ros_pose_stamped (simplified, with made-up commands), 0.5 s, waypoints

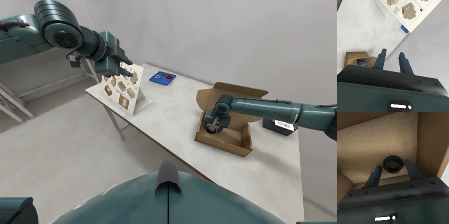R 490 -244 20, 13 -5 -99, 38 93 0, 65. L 522 147 349, 66 -30 -69, 73 4 68, 35. Base. Head 0 45. Camera 111 0 530, 71 0 -71, 0 -100 0
right_pose: {position: {x: 0.4897, y: -0.2435, z: 0.0201}, orientation: {x: 0.191, y: 0.979, z: -0.013, w: 0.068}}
right_gripper: {position: 0.0651}
left_pose: {position: {x: 0.5217, y: 0.1467, z: 0.3494}, orientation: {x: 0.677, y: 0.621, z: 0.153, w: 0.365}}
left_gripper: {position: 0.0352}
base: {forward: 0.0000, left: 0.0000, turn_left: 0.000}
head: {pan: 0.000, tilt: 0.784}

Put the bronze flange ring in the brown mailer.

right_pose: {position: {x: 0.4848, y: -0.2523, z: 0.0966}, orientation: {x: 0.199, y: 0.977, z: -0.017, w: 0.069}}
left_pose: {position: {x: 0.5214, y: 0.1469, z: 0.3493}, orientation: {x: 0.677, y: 0.621, z: 0.153, w: 0.365}}
base: {forward: 0.0000, left: 0.0001, turn_left: 0.000}
